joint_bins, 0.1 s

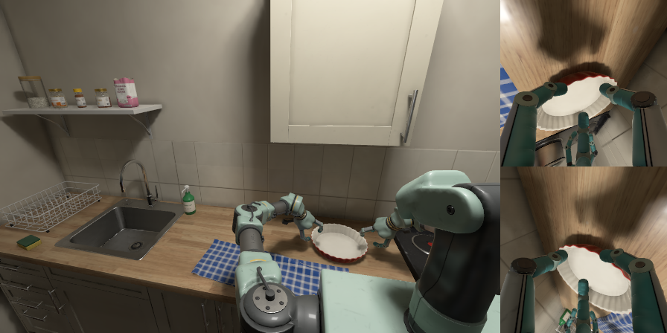R joints 80 26 -91 62 -113 53 45, 737 -143 93, 49 30 -82, -84 42 -35, 55, tips 0 -35 147, 31 18 147, -31 17 147. L joints 83 25 -98 60 -99 52 50, 720 119 93, 40 -37 -84, 83 53 17, 55, tips 0 35 147, 31 -18 147, -30 -18 147. Torso joints 483. Camera -209 175 786, 90 23 -37, 23 -97 -3

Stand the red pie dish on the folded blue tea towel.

126 125 129 122 130 126 124 99 128 128 128 128 128 128 128 128 128 125 125 129 122 129 127 125 98 128 128 128 128 128 128 128 128 128 128
